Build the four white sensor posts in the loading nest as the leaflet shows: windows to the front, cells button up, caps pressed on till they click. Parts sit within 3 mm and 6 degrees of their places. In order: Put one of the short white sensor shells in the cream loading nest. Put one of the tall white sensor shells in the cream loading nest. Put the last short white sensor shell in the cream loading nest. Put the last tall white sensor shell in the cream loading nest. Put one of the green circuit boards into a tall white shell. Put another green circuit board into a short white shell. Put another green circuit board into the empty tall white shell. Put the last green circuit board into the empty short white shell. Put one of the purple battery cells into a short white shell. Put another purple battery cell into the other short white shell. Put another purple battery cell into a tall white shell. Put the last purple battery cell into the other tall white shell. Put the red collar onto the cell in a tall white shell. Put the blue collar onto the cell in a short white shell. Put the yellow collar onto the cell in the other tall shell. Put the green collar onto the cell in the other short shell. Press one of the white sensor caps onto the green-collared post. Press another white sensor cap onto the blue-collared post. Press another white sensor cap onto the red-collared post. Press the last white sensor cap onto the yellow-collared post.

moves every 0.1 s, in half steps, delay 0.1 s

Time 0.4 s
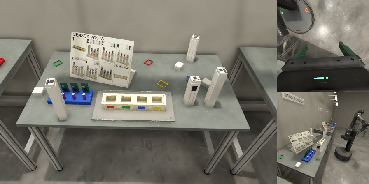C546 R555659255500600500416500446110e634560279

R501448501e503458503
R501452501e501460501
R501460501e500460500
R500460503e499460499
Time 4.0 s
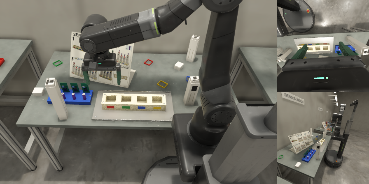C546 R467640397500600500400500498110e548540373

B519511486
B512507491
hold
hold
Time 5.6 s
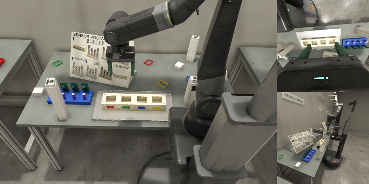C546 R487648416500600500400500499081e555537384

R617538546
R619536544501496499500
R621536542
R619538544501498499500
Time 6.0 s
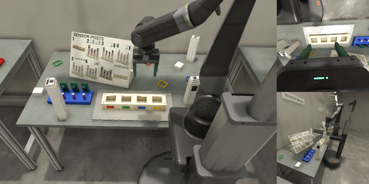C546 R513656426500600499400500496081e566536383

R618540542501496499500
R618540542
R618538542501496499500
R621538542
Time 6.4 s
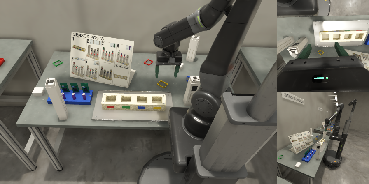C546 R539665435499600499400499494081e569536383

R621538545501498499500
R617536549503496497500
R612534551
R598534542501498499500
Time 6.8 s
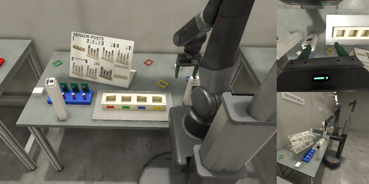C546 R565674445499600500400499491081e567537393

R583532533501498499500
R560524525501498496500
R538516518
R521508510501498499500
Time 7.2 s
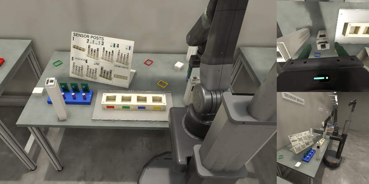C546 R581680451499600500400499490081e570539408

R513504504
hold
hold
hold
hold
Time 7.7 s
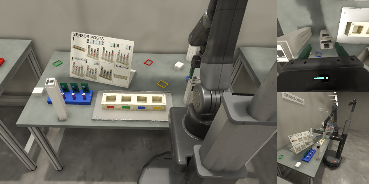C546 R584681452500600500401500490081e571540411

hold
R490504502
R482510505
R483526503
R490542502
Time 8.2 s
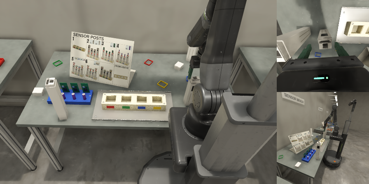C546 R582682452500600500401500489081e570541412

R496552501
R497552500500500500500
R499542499
R500528497500500500463
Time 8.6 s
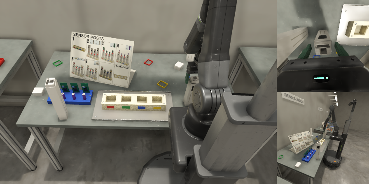C546 R580693453500600500401500489081e567546426

R500516497
R500508497
R500504497
hold
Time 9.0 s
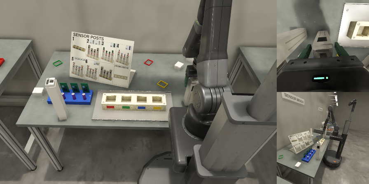C546 R580697453500600500401500489073e566549432

hold
hold
hold
R494482500
R486464500
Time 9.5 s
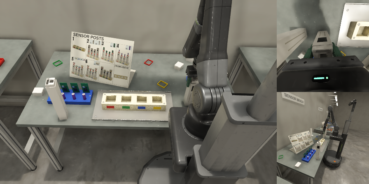C546 R580697453500600500401500490055e566549433

R463448498499502499500
R441438495497504497500
R416432494496504496500
R401434496496504496500
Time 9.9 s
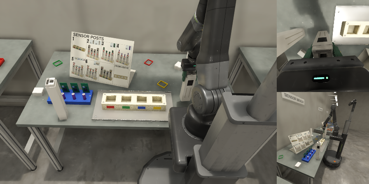C546 R570685452502600498400502492055e563543418

R388448495496504496500
R383464495494504497500
R380484492494506497500
R380498489494506497500
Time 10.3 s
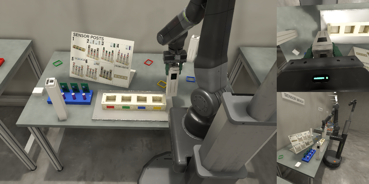C546 R545675451506600495400506495055e557540405

R378500488494506497500
R381500488494506497500
R394508492494504497500
R412514496496504499500
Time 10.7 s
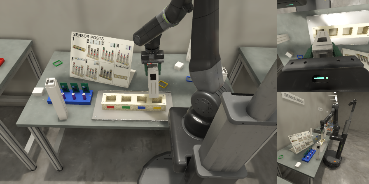C546 R519675449509599490400509499055e545543406

R439516499497504500500
R465514499497502500500
R480510500
R486506500500500500500
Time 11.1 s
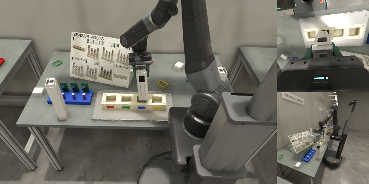C546 R506678449510599488401510501055e535547410

hold
hold
R501498499
hold
hold
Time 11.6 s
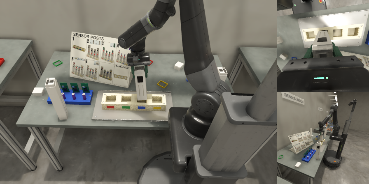C546 R505679449510599488401510501055e533548410

hold
hold
R503498500
R504498499
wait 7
R500502497
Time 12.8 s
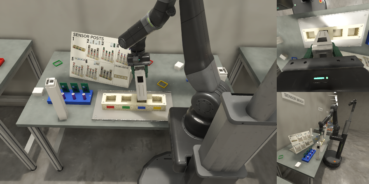C546 R505679449510599488401510501055e533548410

R500508497
R500510497
R500510500
R501508501
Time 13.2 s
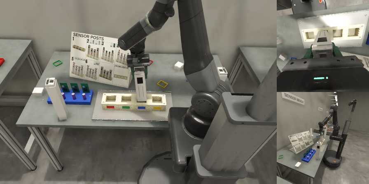C546 R505681448510599488401510501055e532549411

R503506500
hold
hold
hold
R497498503
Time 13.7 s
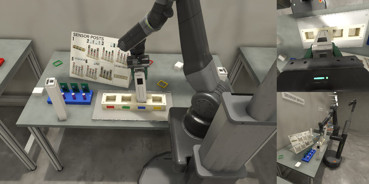C546 R505683449510599488401510501055e531549412

R494498503
R503500494506500506500
R513504484513500513500
R518504481516500515500
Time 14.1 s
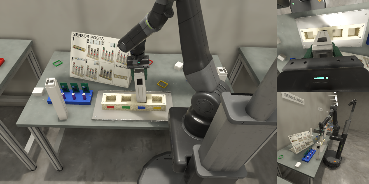C546 R505683448508599491400508501055e531549411

R518508481514500514500
R513516487509500508500
R507526493503500503500
R504532496
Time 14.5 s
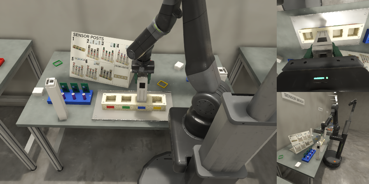C546 R508686444500600500400500501055e534547407

R503530494
R501522496
R501514499
hold
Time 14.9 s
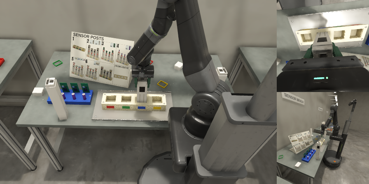C546 R508693444500600500400500501055e529550410

hold
R501500499500500500515
R501500499500500500513
hold
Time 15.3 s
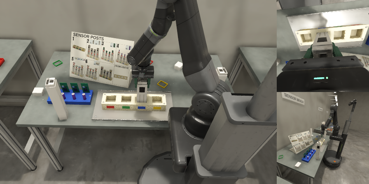C546 R508693444500600500400500501055e528550411

hold
hold
hold
hold
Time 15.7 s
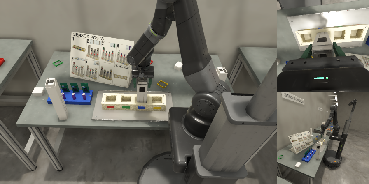C546 R508693444500600500400500501068e528550411

hold
R501480499
R501458499
R501434499
R506420500
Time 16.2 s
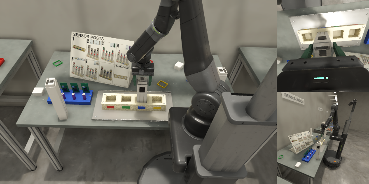C546 R508687444500600500400500501068e532548408

R524430501
R545448505
R575466509
R603480508500498500500
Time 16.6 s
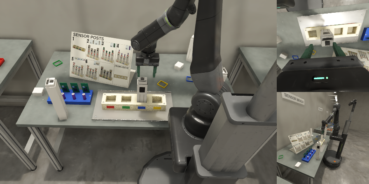C546 R515673445500600500400500501068e546541400

R619484507
R625482507
R630478507500498497500
R633478507
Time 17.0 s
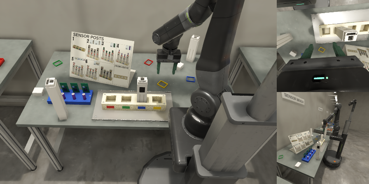C546 R541669446499600500400499500068e561537394

R629478505
R626480505
R626480505500498497500
R627478507
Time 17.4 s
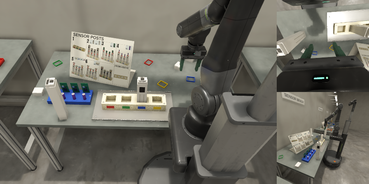C546 R569664447499600500400499499068e571536387

R632478508
R632482511500498497500
R616496510
R596510507
